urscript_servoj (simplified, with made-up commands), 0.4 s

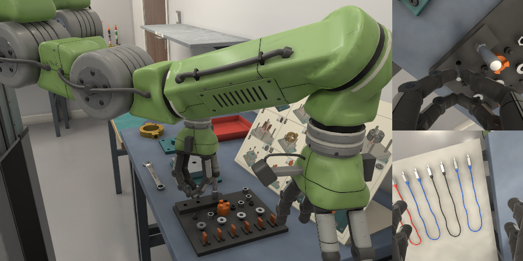R joints 35 5 62 40 128 137 3, 482 -476 170, 0 0 -100, 0 100 0, 126, tips 18 -74 147, 18 74 147, -18 74 147, -18 -74 147. L joints -45 8 19 80 139 132 -33, 368 -141 67, -7 -11 -99, 84 -54 0, 2, tips 18 10 146, 18 -8 146, -18 -5 145, -18 5 145. Torso joints 838. Base. Camera 283 -794 481, 13 92 -38, 99 -14 -1
right: servoj([0.6067, 0.0914, 1.0889, 0.6952, 2.2360, 2.3937, 0.0586])
right: rq_move(0)
right: set_thumb([0.018, -0.074, 0.147])
right: set_index([0.018, 0.074, 0.147])
right: set_middle([-0.018, 0.074, 0.147])
right: set_ring([-0.018, -0.074, 0.147])
left: servoj([-0.7936, 0.1394, 0.3231, 1.4017, 2.4293, 2.3108, -0.5823])
left: rq_move(251)
left: set_thumb([0.018, 0.010, 0.146])
left: set_index([0.018, -0.008, 0.146])
left: set_middle([-0.018, -0.005, 0.145])
left: set_ring([-0.018, 0.005, 0.145])
set_torso([0.838])
set_base([0.000, 0.000, 0.0000])

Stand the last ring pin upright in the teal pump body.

left: servoj([-0.7889, 0.1271, 0.3426, 1.4162, 2.4054, 2.3423, -0.5895])
left: rq_move(255)
left: set_thumb([0.018, -0.004, 0.139])
left: set_index([0.018, 0.010, 0.137])
left: set_middle([-0.018, 0.012, 0.136])
left: set_ring([-0.018, -0.012, 0.136])
